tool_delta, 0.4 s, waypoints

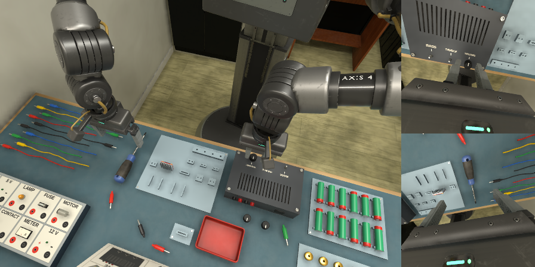R -236 557 334, 0 100 0, -95 0 32, 110. L 150 605 296, 0 100 0, -95 0 32, 34. Base. Camera 719, -1 85 53, 100 2 0

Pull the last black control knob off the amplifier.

R500500500 L487502530500499500500 B500500500
